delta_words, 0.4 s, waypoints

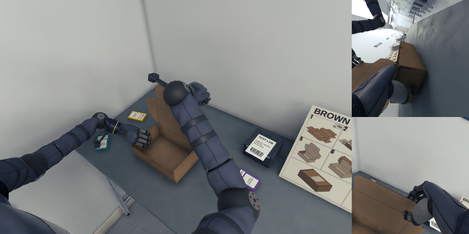R 10 523 607, -8 95 31, 63 -19 75, 28, tips 15 24 124, 21 68 125, 4 65 125, -12 65 122, -27 66 109. L -210 779 648, 57 77 29, -68 24 69, 4, tips 14 -40 122, 22 -58 123, 5 -59 124, -12 -61 122, -28 -64 110. Base. Camera 1655, -6 69 72, 100 9 0

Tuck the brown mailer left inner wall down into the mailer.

R left 8 down 4 near 9 tipaway 13 tipright 11 close 11t500505500i500494500m500492500r500492500l500492500 L right 1 down 11 near 1 tipaway 1 tipright 1 close 4t506470484i499512495m500507497r500505498l500504499 B500500500
